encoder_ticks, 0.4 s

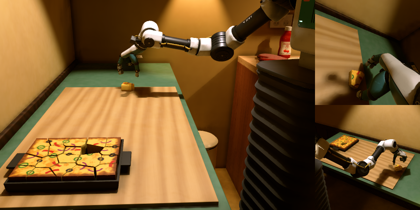R joints 22 43 75 19 -69 36, 494 -604 97, 1 0 -100, 71 -70 1, 74, tips 15 2 124, 24 92 125, 7 92 126, -10 40 66, -22 39 59. Torso joints 422. Base. Camera 686 707 439, -23 -91 -36, -97 24 1
2295,2538,2902,2261,1262,2460,74,15,2,124,24,92,125,7,92,126,-10,40,66,-22,39,59,422,0,0,2048

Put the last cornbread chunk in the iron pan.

2307,2506,2825,2237,1327,2440,72,15,3,124,24,90,125,7,89,125,-10,40,67,-21,39,59,422,0,0,2048
